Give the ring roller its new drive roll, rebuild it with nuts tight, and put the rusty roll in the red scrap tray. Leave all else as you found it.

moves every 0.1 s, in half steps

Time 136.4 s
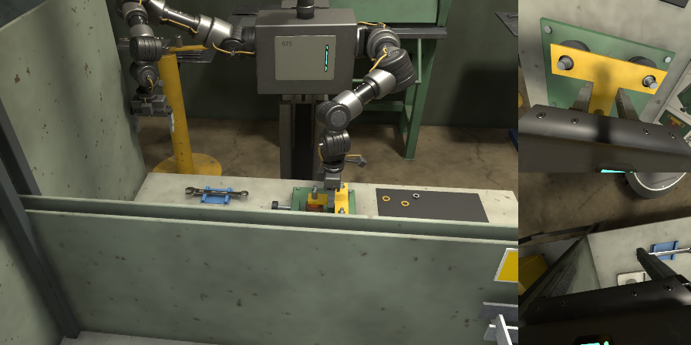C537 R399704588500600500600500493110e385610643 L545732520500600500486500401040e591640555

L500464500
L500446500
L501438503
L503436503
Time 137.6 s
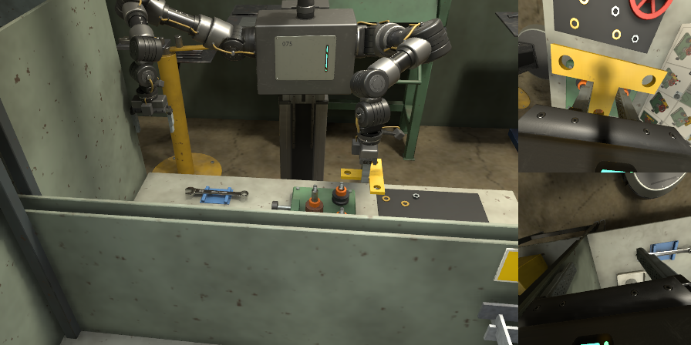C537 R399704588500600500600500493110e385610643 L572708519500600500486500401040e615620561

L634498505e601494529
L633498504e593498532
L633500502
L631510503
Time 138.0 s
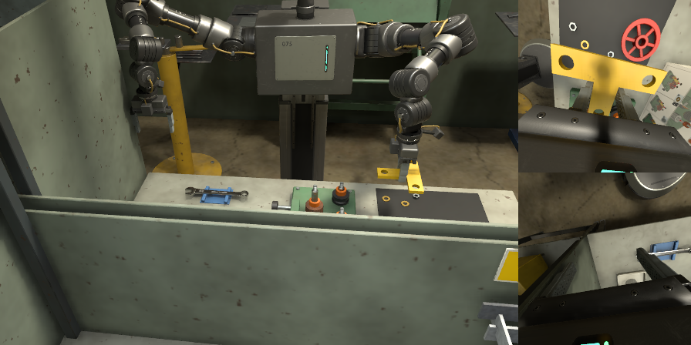C537 R399704588500600500600500493110e385610643 L600709520500600500486500401040e635621567

L630526505
L616550506
L604572509
L581594507e547572508
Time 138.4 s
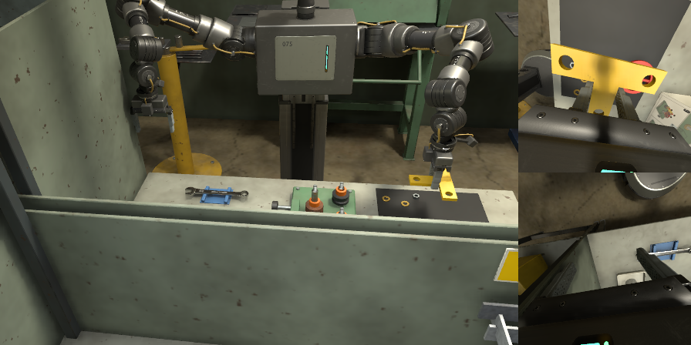C537 R399704588500600500600500493110e385610643 L624719521500600500486500401040e650628573

L563608503e535588501
L537612502
L515606500e504582491
L500580500
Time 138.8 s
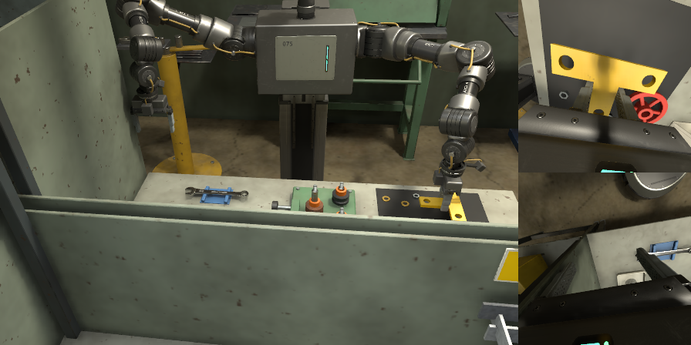C537 R399704588500600500600500493110e385610643 L634742521500600500486500401040e654645572

L497554501
L496528498
L498512499
L498504499
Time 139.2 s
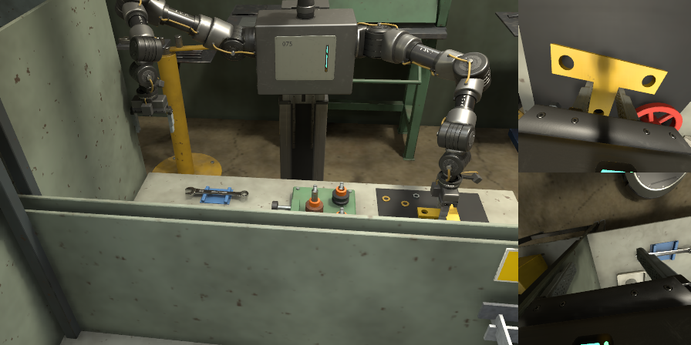C537 R399704588500600500600500493110e385610643 L634751521500600500486500401040e654652571

L497502501
hold
hold
L497506503500500500516
hold
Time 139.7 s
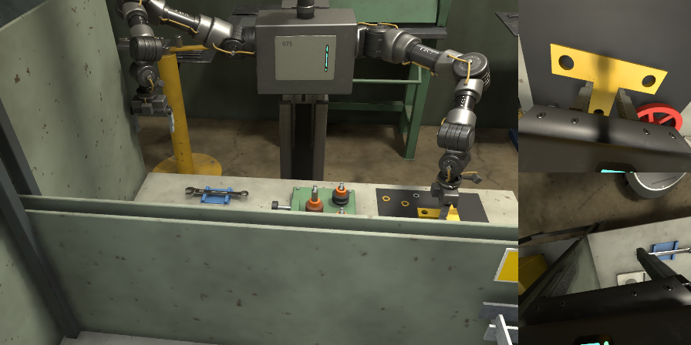C537 R399704588500600500600500493110e385610643 L634751521500600500486500401040e653652571

hold
hold
hold
L502506501
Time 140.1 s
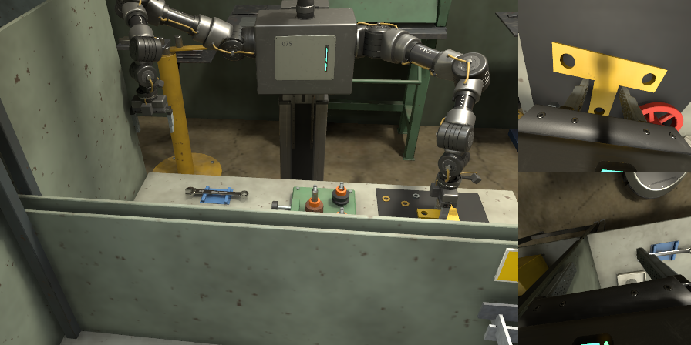C537 R399704589500600500600500493110e385610643 L634751521500600500486500401056e653652571

L502504501
L502500501
L500494500500500500494
L501478498
L498458499
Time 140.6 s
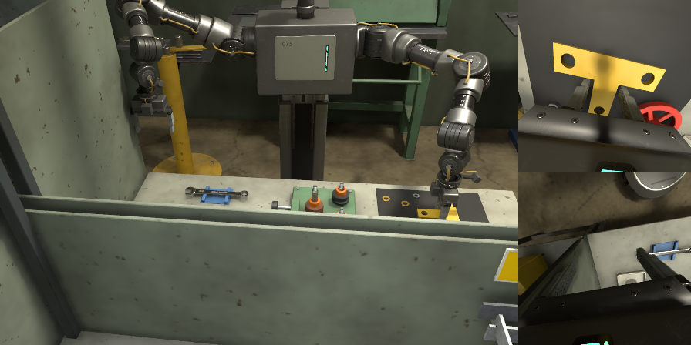C537 R399704588500600500600500493110e385610643 L634750521500600500486500401050e654651571

L497432501
L492412503
L477394502e500436509
L455388501e486430502
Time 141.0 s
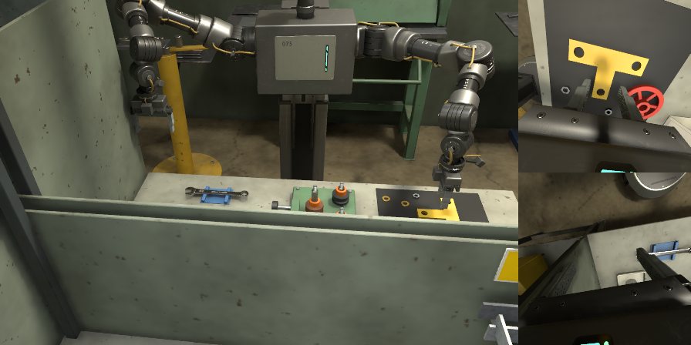C537 R399704588500600500600500493110e385610643 L632733521500600500486499401050e655641573

L435396497e467430491
L417408494e450430484
L400428498e438438478
L385446502e428444475
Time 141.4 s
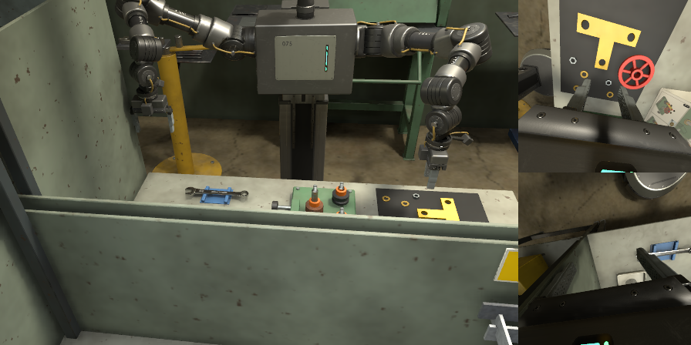C537 R399704588500600500600500493110e385610643 L616714520500600500486500401050e646627571

L377466503e422460473
L374478501
L374490501
L370494504
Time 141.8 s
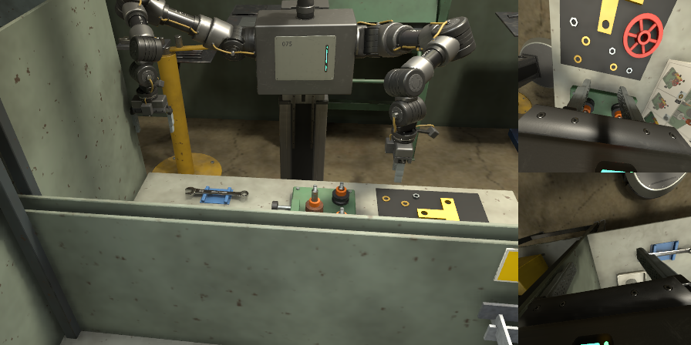C537 R399704588500600500600500493110e385610643 L590708521500600500486500401050e630622564

L370500504
L369502501e391490478
L370506499e385486486
L369506501
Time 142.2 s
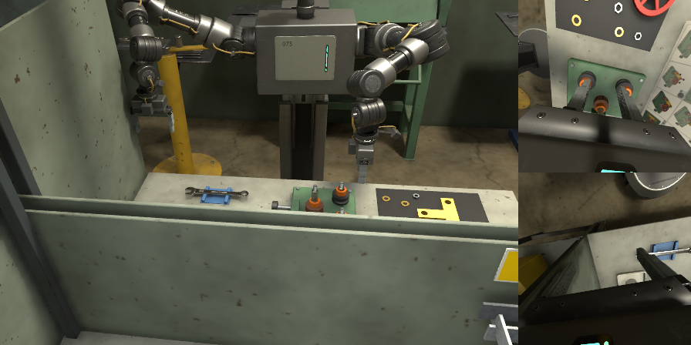C537 R399704588500600500600500493110e385610643 L564709521500600500486500401050e608621560

L369504503
L374506501
L392534500
L419566500
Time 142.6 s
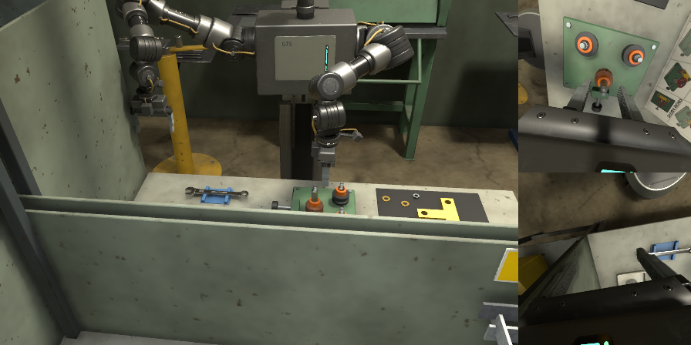C537 R399704588500600500600500493110e385610643 L538712521500600500486500401050e585625559

L456590500
L486594498
L503578497
L505558498
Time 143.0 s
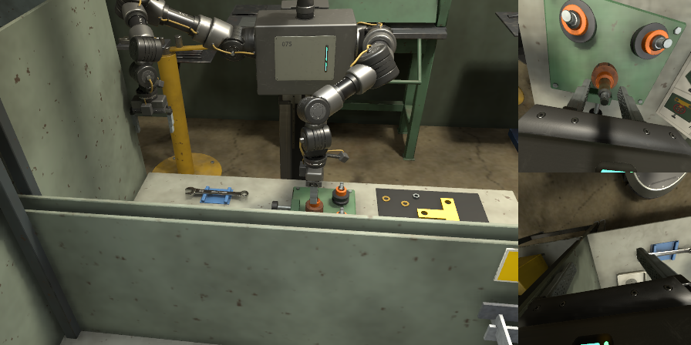C537 R399704588500600500600500493110e385610643 L532729521500600500486501401050e578638557

L502534501
L501518503
L502508501
L502506501500500500460
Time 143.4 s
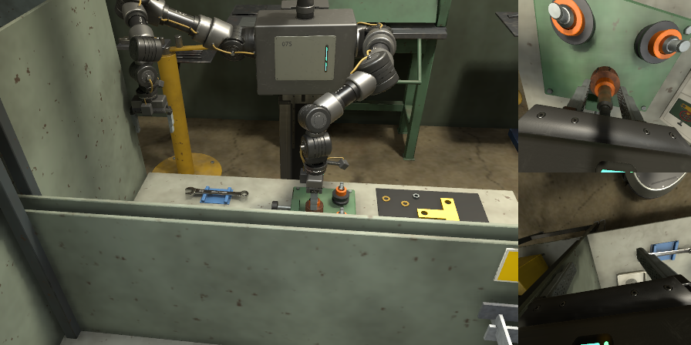C537 R399704588500600500600500493110e385610643 L532734521500600500486500401050e578642556

L502504501500500500460
L502502501500500500460
L500500500500500500460
hold
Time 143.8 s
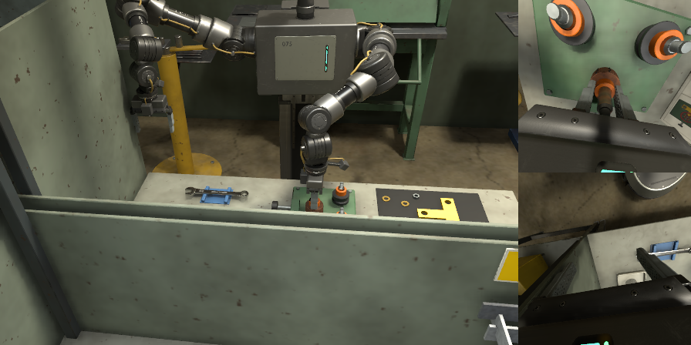C537 R399704588500600500600500493110e385610643 L533735521500600500486500401033e578642556

hold
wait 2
L502482501
L502466501
L500450500
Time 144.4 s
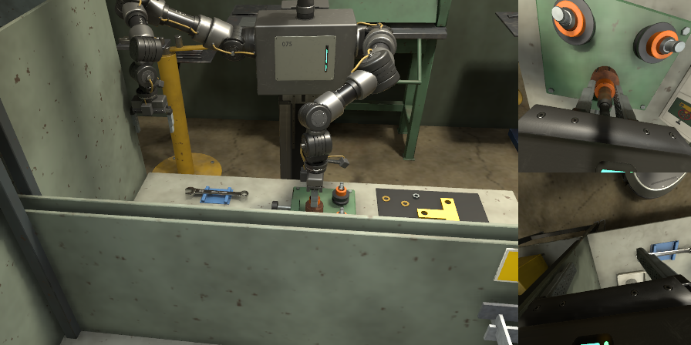C537 R399704588500600500600500493110e385610643 L533732521500600500486500401033e579640556

L500446500
L500442500
L502442501
L503444499
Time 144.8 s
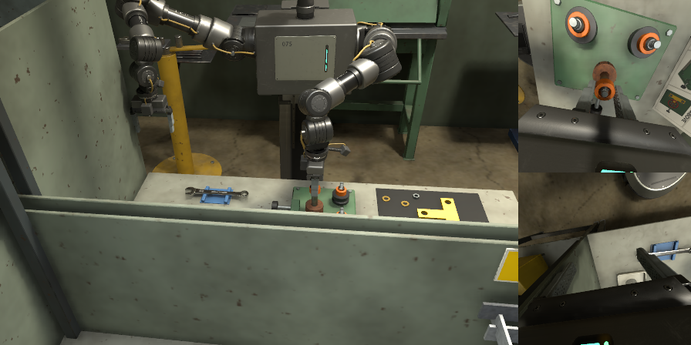C537 R399704588500600500600500493110e385610643 L533721521500600500486500401033e580633558

L505444498
L524444500
L550446506
L590462511e592460501
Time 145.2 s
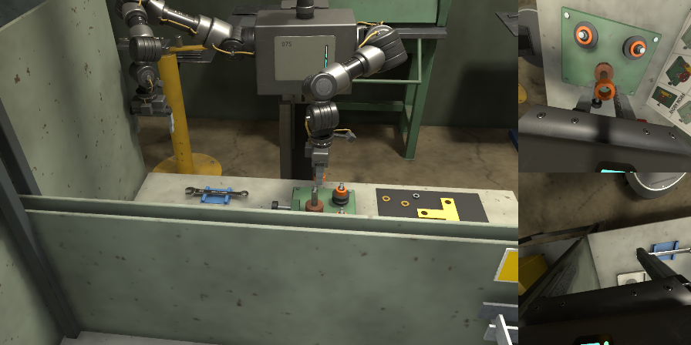C537 R399705588500600500600500493110e385610643 L537709521500600500486500401033e585625559

L620482516e620470503
L638496516e634482507
L636502515e628492513
L632514515e622504517
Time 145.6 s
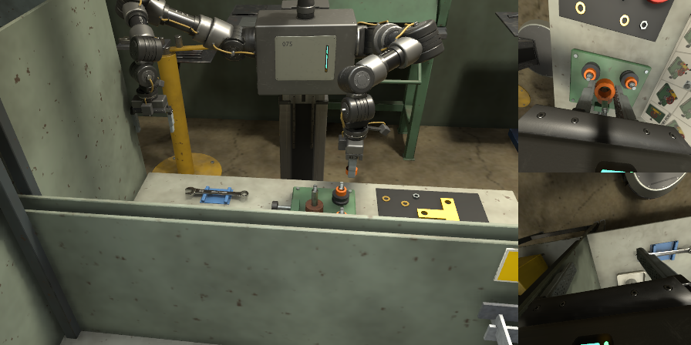C537 R399704588500600500600500493110e385610643 L563707524500600500486500401033e611620560

L626528519e613510522
L616552516
L603576510
L578602503
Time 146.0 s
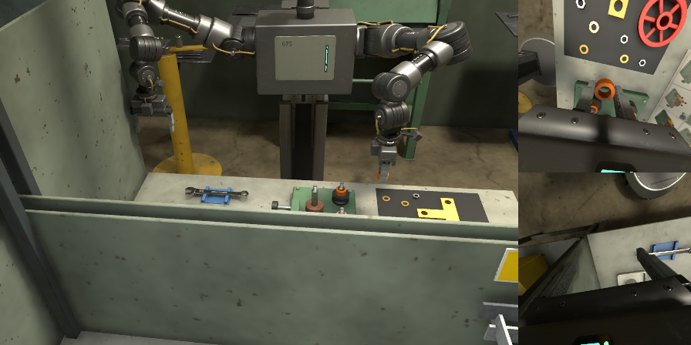C537 R399704589500600500600500493110e385610643 L587717527500600500486500401033e632626564

L555620501
L530618501
L516606503e501562489
L507584503e493548490
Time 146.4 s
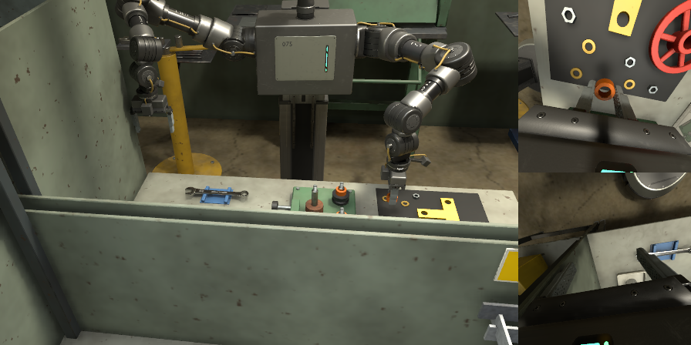C537 R399704588500600500600500493110e385610643 L595741528500600501486501401033e636641562

L503562503e494540493
L499536502
L499518502
L498508499
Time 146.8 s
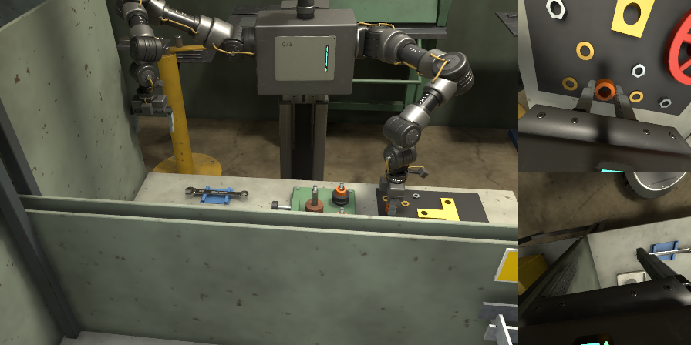C537 R399704588500600500600500493110e386610643 L596750528500600500486500401033e635647561

L498508499
hold
hold
L502500501500500500517
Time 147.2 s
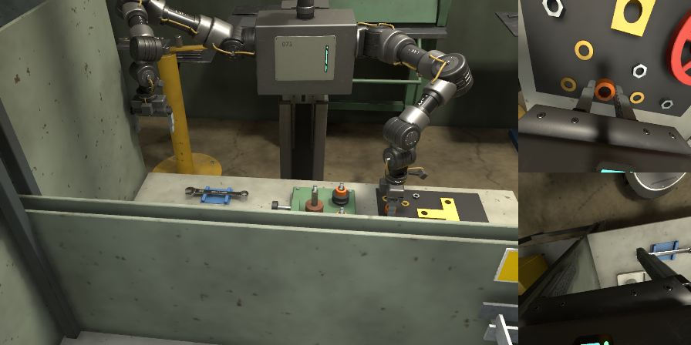C537 R399704588500600500600500493110e386610643 L595751528500600500486500401033e635648561

hold
hold
L500500500
hold
L500494500
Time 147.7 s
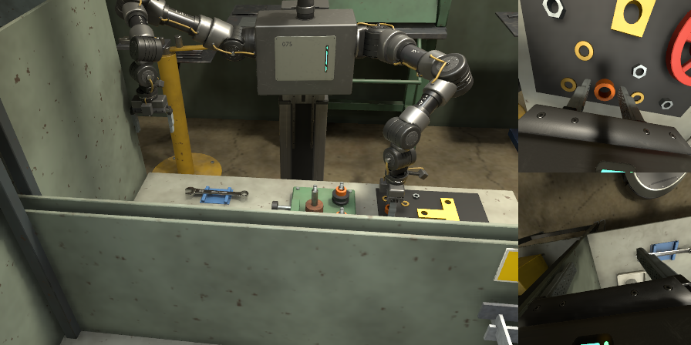C537 R399704588500600500600500493110e386610643 L596751528500600500486500401050e635648561

L498486499
L497470501
L497452503
L500424500
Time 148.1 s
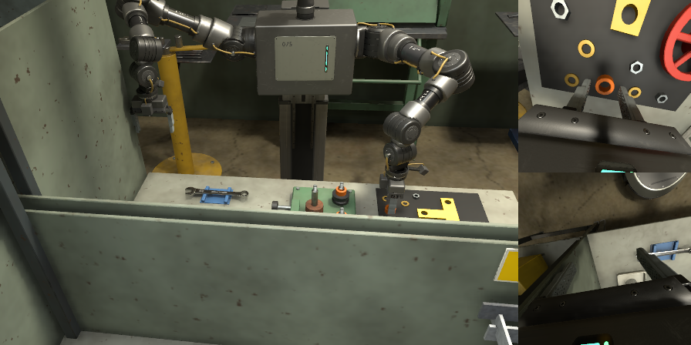C537 R399704588500600500600500493110e386610643 L595745528500600500486500401050e636644562

L501402498
L503394499e508430517
L502398501e505432518
L501422503e502450514
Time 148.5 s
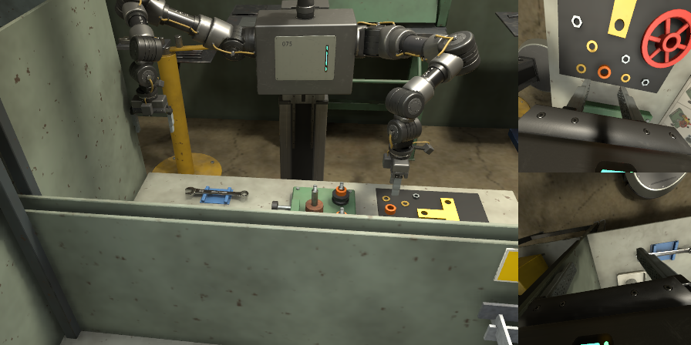C537 R399704588500600500600500493110e385610643 L595725528500600500486500401050e638631565

L501446503e501466512
L502472501
hold
hold
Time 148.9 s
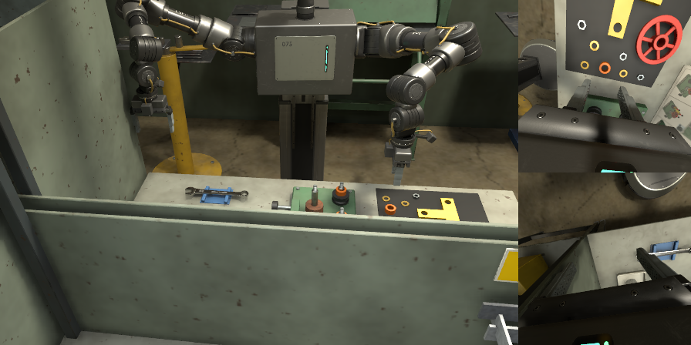C537 R399704588500600500600500493110e386610643 L596718528500600500486500401050e638626567

hold
hold
R502498501498498499500
R505496503495496496500
R512494503492494494500
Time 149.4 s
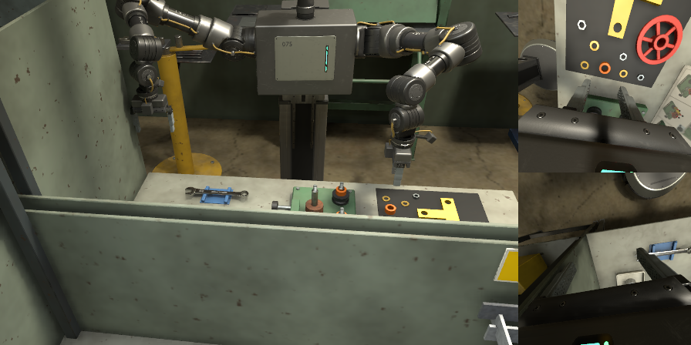C537 R399704588501600499600499495110e385610645 L596718528500600500486500401050e638626567

R518494504486490491500e479534541
R523492502483486490500e473548549
R531492499481482489500e471560548
R538490494479478488500e474566543
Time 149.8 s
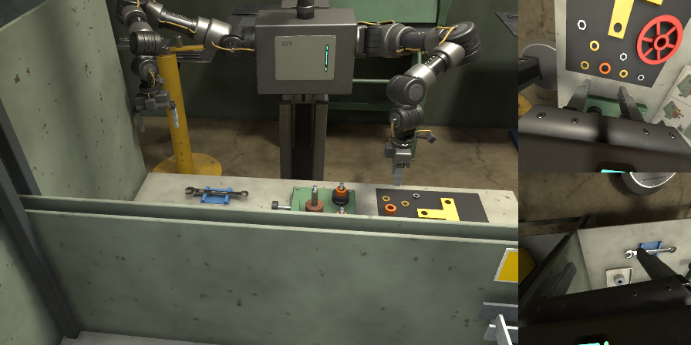C537 R404702589508599488600492504110e380619654 L596718528500600500486500401050e638626566

R545490488475474488500e478572538
R552486482472472489500e479578530
R557484478474470490500e480580515
R561482473473468492500e482582501
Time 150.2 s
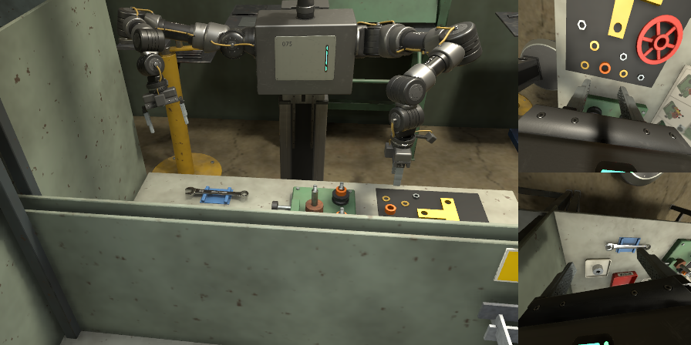C537 R414700585520594473596487526110e376635660 L596718528500600500486500401050e638626567

R559480472471468495500e489576490
R556478473473470496500e492568485
R550478477477472498500e495556478
R542480480480478500500e498544477 L500500500
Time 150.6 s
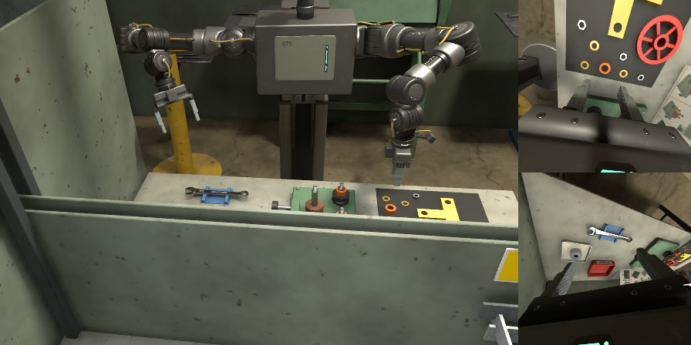C537 R426695580530587461587492548110e374649657 L596718528500600500486500401050e638626567

R532484484484484501500e499530479
R523488489489488499500e500520487
R511494496496494500500e501510494
Re501502498
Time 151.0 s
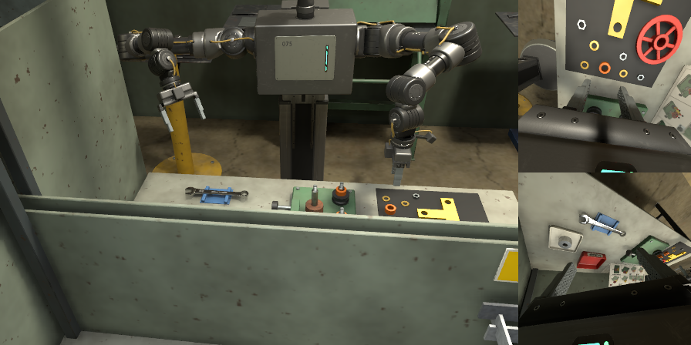C537 R431693578533584457583496556110e374653654 L596718528500600500486500401050e638626566

hold
hold
hold
hold
R503502497501500498500
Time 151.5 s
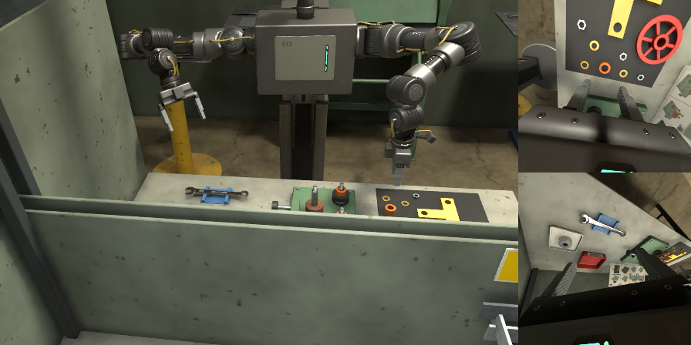C537 R430693578533584457583496556110e374653654 L596718528500600500486500401050e638626566

R510504493501500494500
R518506489503500488500e500516487
R530510483505498485500e503530475
R544512476506496478500e503538460
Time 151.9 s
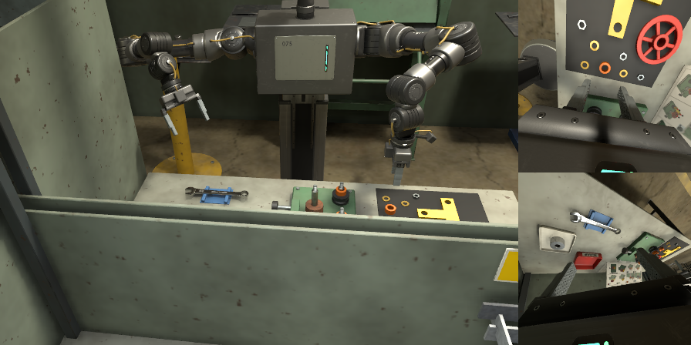C537 R435695575541582459582488556110e374657651 L596718528500600500486500401050e638626566

R556514471507494475500e507544451
R567512465509494471500e512548441
R582510461512490470500e518552427
R596508459514486469500e526548411
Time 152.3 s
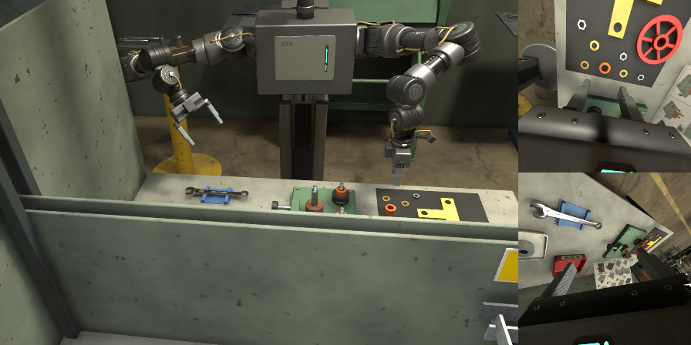C537 R450697568559574468573467559110e376667639 L595718528500600500486500401050e638626566

R610504458515484472500e535538395
R620500459518480475500e546532387
R632494462519476478500e558518375
R641492466521474483500e570502367
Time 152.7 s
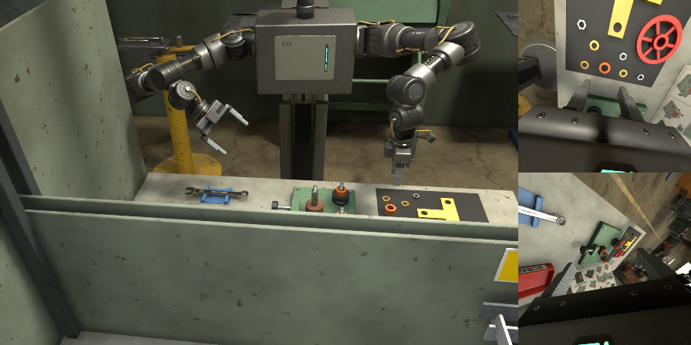C537 R475697560574566488557447563110e386674615 L595718528500600500486500401050e638626566

R642492473519472491500e578480369
R643492482521472499500e588458371
R637494491518472508500e602444375
R628498495515472516500e609426388
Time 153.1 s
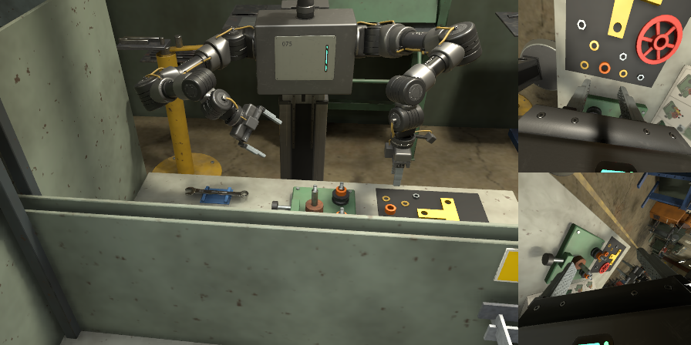C537 R504696556573567513544439565110e404667589 L596718528500600500486500401050e638626566

R615502498511476523500e614410401
R599508500508480530500e621400419
R581512496503484537500e622392436
R562516489497488540500e625388454
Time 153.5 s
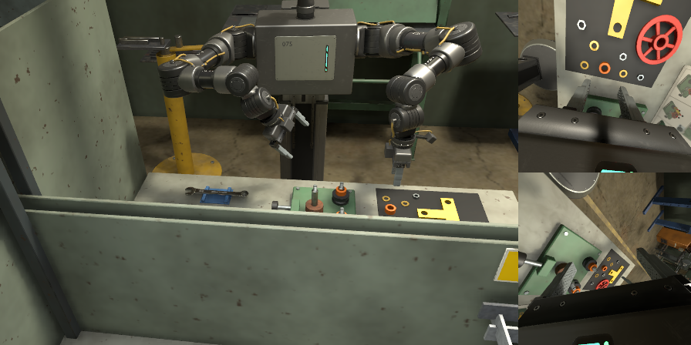C537 R524698555554580526548446569110e429647571 L596718528500600500486500401050e638626566

R546514482493494543500e624390471
R528512473490498541500e615394489
R513506466486500540500e611400503
R501500461482502538500e604408513
